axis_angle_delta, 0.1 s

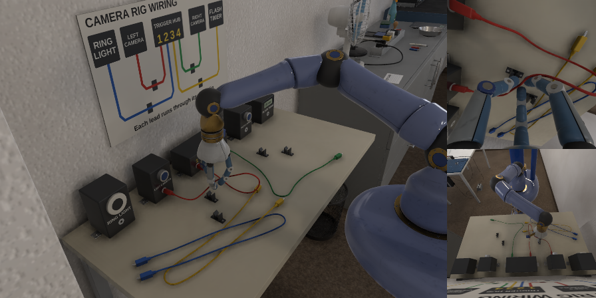R 587 137 844, 0 0 -100, -99 12 0, 11, tips 0 -13 147, 12 6 147, -12 7 146. Base. Camera 72 730 1456, 53 -66 -54, -80 -60 -5

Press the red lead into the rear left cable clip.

position: 0.1 0.1 0.0; rotation: -0.03 -0.06 -1.00 0.6; gripper: 1.3; thumb: 0.0 -0.3 0.0; index: 0.3 0.1 0.0; middle: -0.3 0.2 0.0
base: 0.0 0.0 0.0
